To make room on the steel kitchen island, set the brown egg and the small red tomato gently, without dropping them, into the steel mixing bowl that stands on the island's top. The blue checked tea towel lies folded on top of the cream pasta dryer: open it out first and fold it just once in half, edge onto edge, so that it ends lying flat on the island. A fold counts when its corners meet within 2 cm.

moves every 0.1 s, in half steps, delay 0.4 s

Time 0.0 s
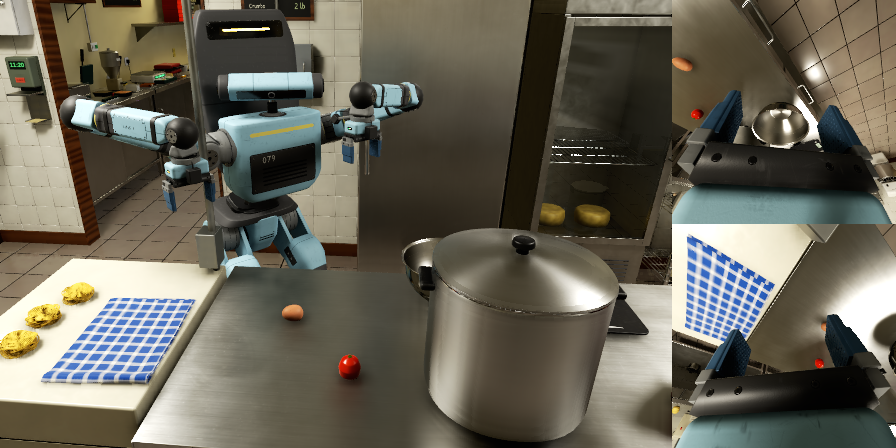C524 R407615547500600500577500563094e321567598 L519603605500600500577500563094e564572693

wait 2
R500500496498500499500
R496500489495498497500
R496498482491496496500
R492498476487496494500e490504506
R491496469481494493500e487504509
R489494463477492493500e484510510
R488492456475492492500e482514509
R487490451471490490500e479516510
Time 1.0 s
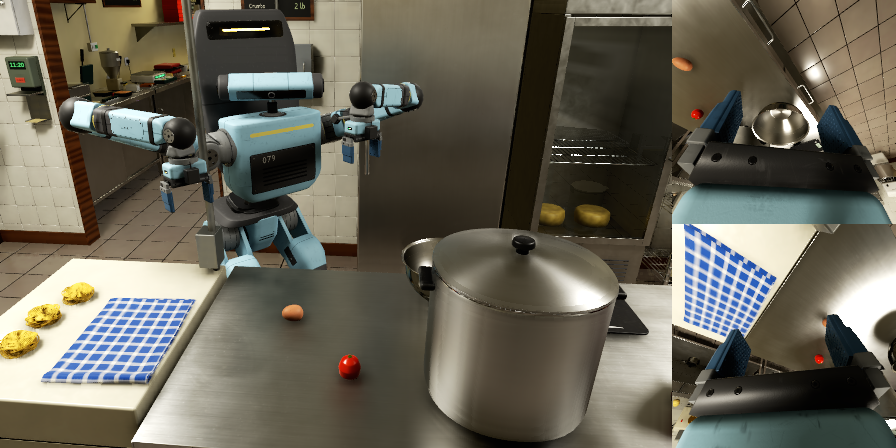C524 R406615544503600495576501565094e320569599 L519603605500600500577500563094e564572693

R485486445466486492500e477518511
R482482442462484492500e476522512
R482476437459482493500e474526512
R482470437455480495500e474528512
R482468437451478495500e474532512
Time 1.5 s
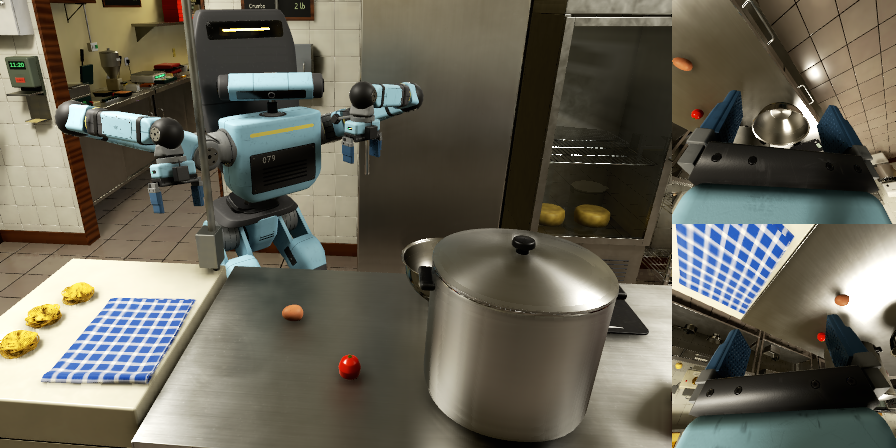C524 R403613532512595472571511570094e316571601 L519603605500600500577500563094e564572693

R484462438447476498500e475536510
R485456441443476503500e476540508
R488452445439474505500e476542508
R493448452437472509500
R499444462435470514500
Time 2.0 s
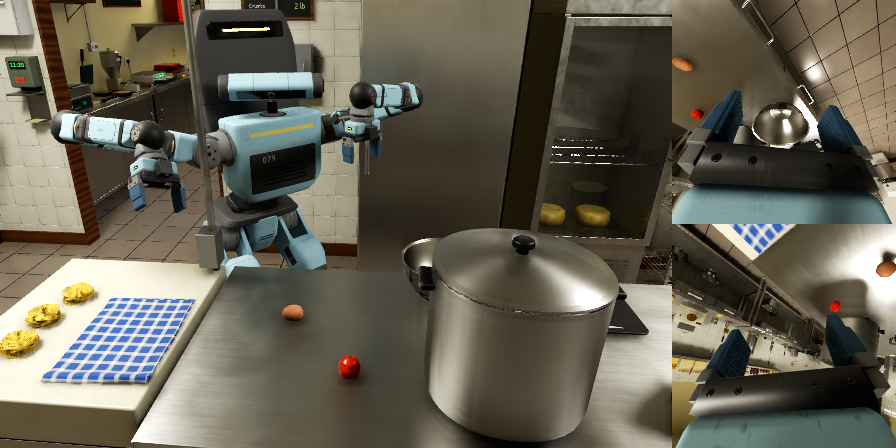C524 R398605515525575439558538572094e309578604 L519603605500600500577500563094e564572693

R505442471430470519500
R513440482428470520500e491552496
R520444492429470520500e492556494
R519456498436474520500e497546492
R513468502447480516500e498536495
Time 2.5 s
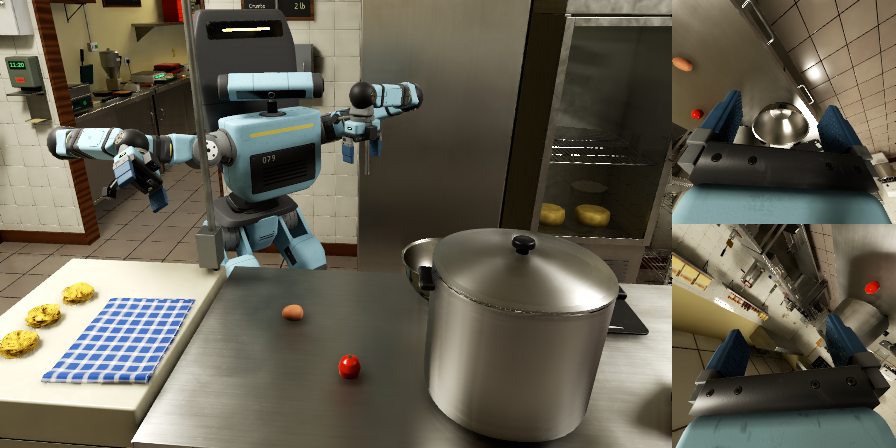C524 R396591502541534415535580549094e303590606 L519603605500600500577500563094e564572693

R511478505455482513500e497534496
R514482507460482513500e502530492
R517488511459480515500
R521494515460478518500
R529500522462478519500
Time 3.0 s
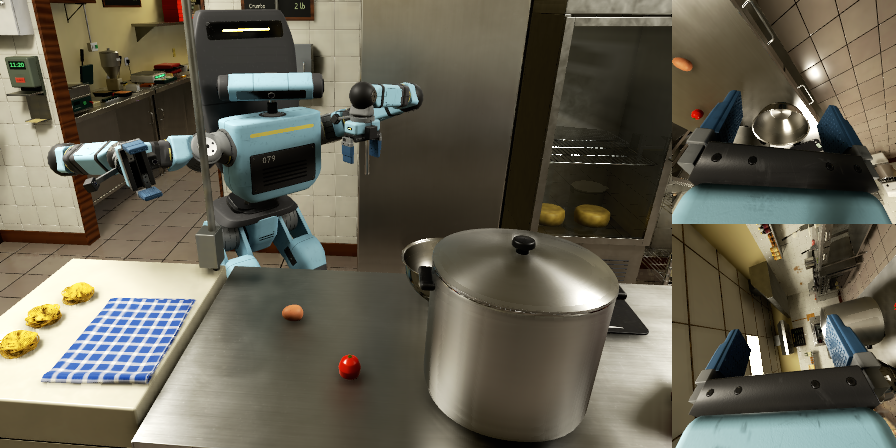C524 R400579500559493420512599500094e301602605 L519603605500600500577500563094e564572693

R535508524461476521500
R538512528460474522500e510522485
R538522530462474526500e513520484
R539524533463474529500e513516484
R541530534463474529500e515514483
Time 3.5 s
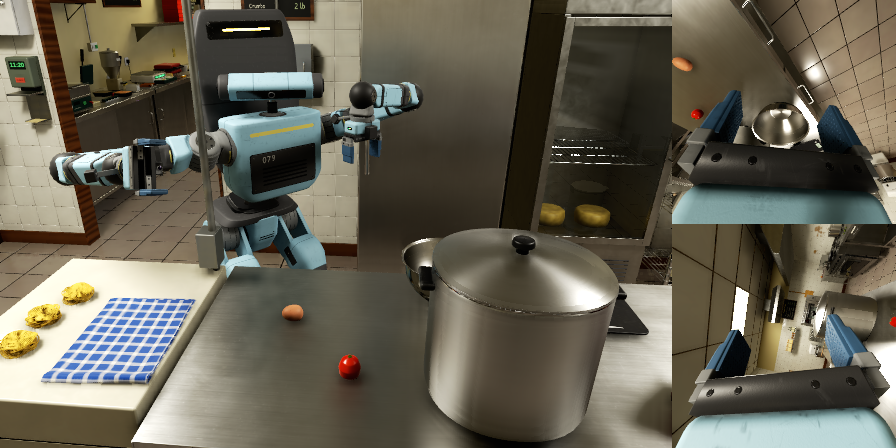C524 R407577505576477440499593463094e302608603 L519603605500600500577500563094e564572693

R540536536465472529500e515510483
R537542534466472532500e515504483 Le501496503
R533546532467474535500e516504481
R533552537464470540500e519498480 Le499500502
R526554529470472538500e518492482 Le499500502
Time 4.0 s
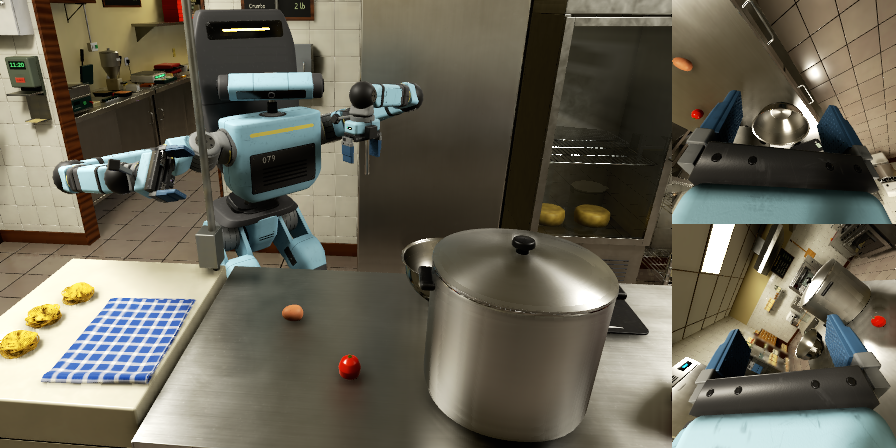C524 R418584514594483469491572431094e306613598 L519603605500600500577500563094e564572693

R520556528469470540500e520492483
R514560525469470545500e518488482 Le499500502
R504556518473476540500e516488486
R497548514476478539500e514490489
R493548510480480539500e515484488 Le500500500
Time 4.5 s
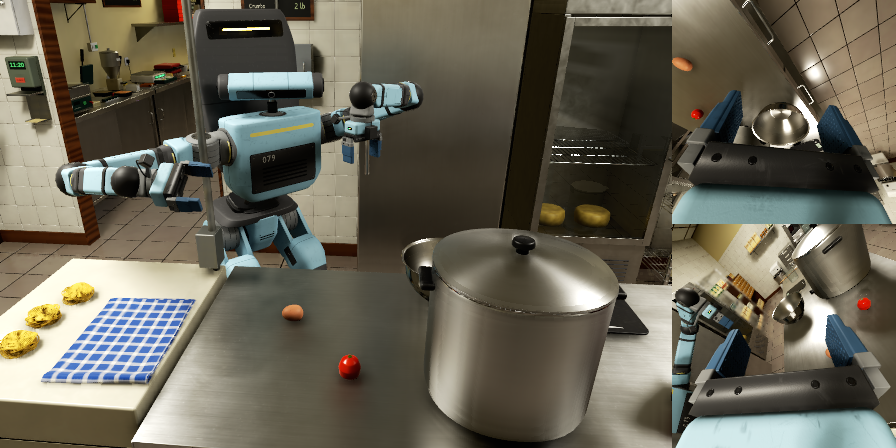C524 R425596522600509495492546411094e310614594 L519603605500600500577500563094e564572693

R487544504480482539500e513480491
R479540501481484538500e511484492
R476536499484484537500e510484494
R471532495486486538500e510484494
R469526491487488536500e510484494
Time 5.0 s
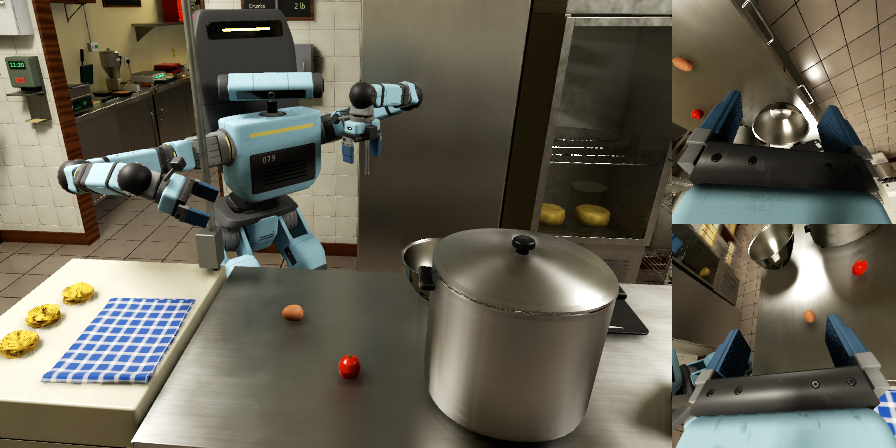C524 R425611526588546510500521402094e314610590 L519603605500600500577500563094e564572693

R468522493488490532500e510482494
R468516493489492530500e505480498
R466512492490494529500e506486496
R467510490491494527500e506488496
R469508491492496525500e506486496
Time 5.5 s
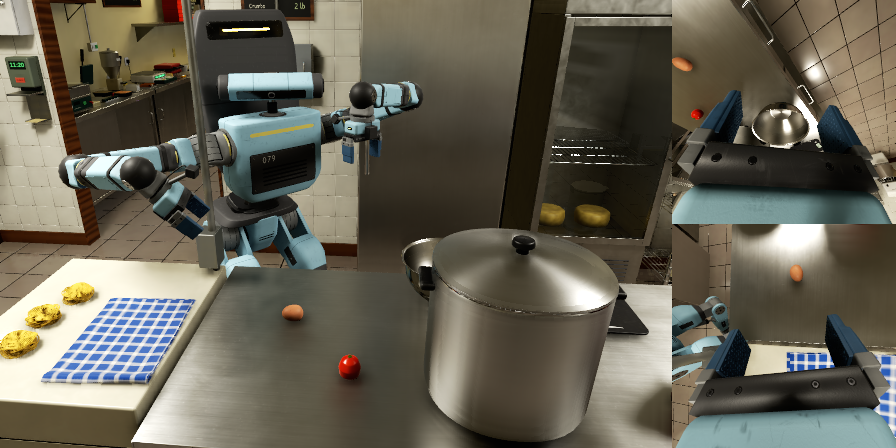C524 R418620525565575512508508401094e317606588 L519603605500600500577500563094e564572693

R470504492493496523500e502486501
R472502493495498520500e502486501
R477500493496498516500e502488501
R480500495497498514500e502490501
R484500496498500513500
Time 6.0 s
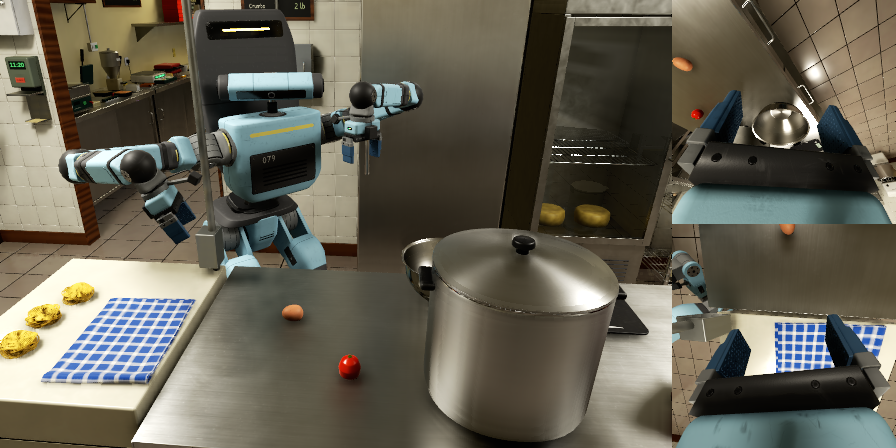C524 R409623523544590507512502401094e318602588 L519603605500600500577500563094e564572693

R488500496498500508500
R492500498
R496500500499500502500
hold
hold
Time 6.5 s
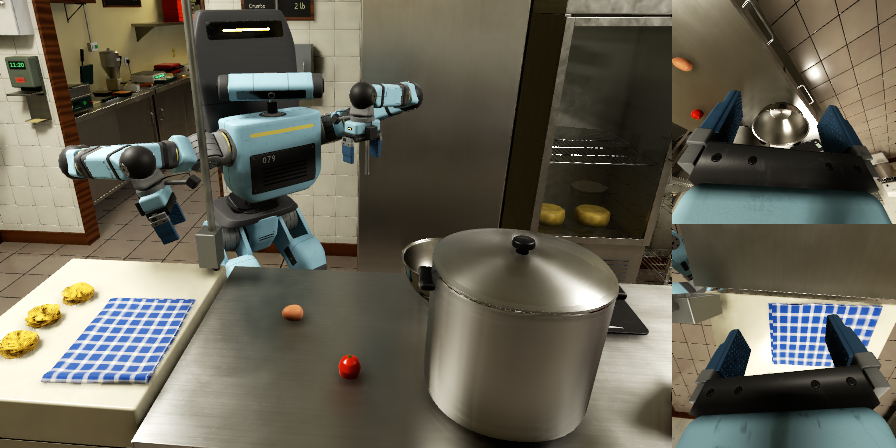C524 R403623521531595505514501401094e319599588 L519603605500600500577500563094e564572693

R535522502 L533516523499472502500
R570546504500500500495 L566532547499444506500
R587552506 L584542556498434508500
R585552505500500500493e548480471 L582540555499434506500
R579554504e549476473 L576536554499436506500
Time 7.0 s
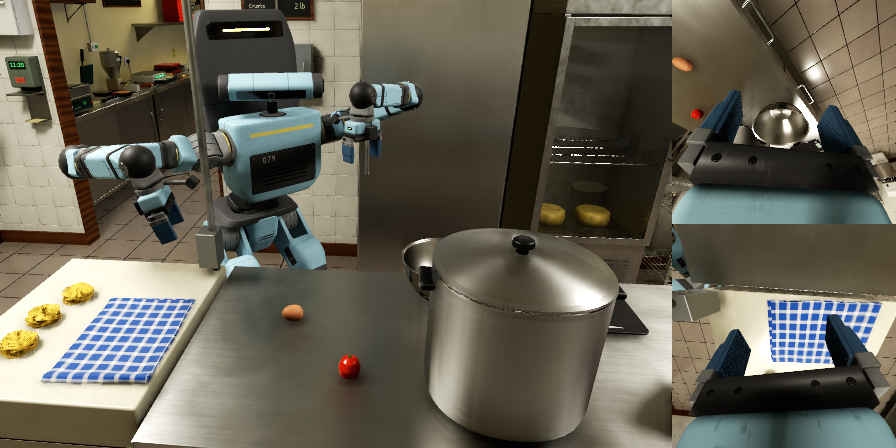C524 R403623521530595504514500401094e319599588 L519603606500600500576500565094e564572693

R577552503e552484472 L574536553499436506500
R580552502500500500500 L579538553499436506500
R581552503500500500496 L581538552499434506500
R581552503 L579538553499434506500
R580552505498500499497 L574536553499436506500
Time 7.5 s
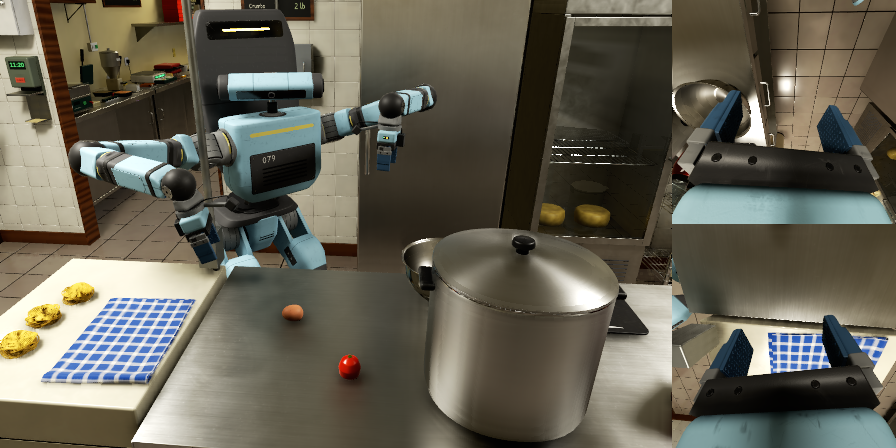C524 R425638522529595505514501401087e330594581 L541614620495600497523505597094e580576712

R580552505 L577538552499436506500e524514577
R581552503 L579538553499436506500
R580552502e576504478 L579538553500436504500
R574548504e572504482 L579538553500436504500
R546530503 L579536553497436505500
